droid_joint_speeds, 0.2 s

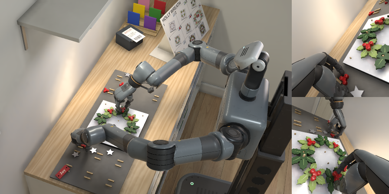R joints 51 52 -54 116 53 -64 32, 570 -42 65, 1 0 -100, 77 64 1, 7, tips 16 29 123, 25 61 125, 6 45 63, -14 43 56. L joints 97 63 -115 93 97 -21 15, 676 198 28, 0 0 -100, -83 55 0, 17, tips 17 -23 124, 26 -69 125, 6 -44 75, -13 -40 66. Torso joints 554. Base. Camera 241 1154 1486, 12 -67 -73, -96 -26 7

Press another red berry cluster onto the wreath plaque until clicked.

[0.01, 0.02, 0.03, 0.03, 0.03, -0.03, 0.00, 1.00, 0.000, 0.000, 0.000, 0.000, 0.000, 0.000, 0.000, 0.000, 0.000, 0.000, 0.000, 0.000, 0.01, 0.01, -0.01, 0.01, -0.01, 0.00, 0.01, 0.82, 0.000, 0.000, 0.000, 0.000, 0.000, 0.000, 0.000, 0.000, 0.000, 0.000, 0.000, 0.000, 0.000, 0.000, 0.000, 0.00]
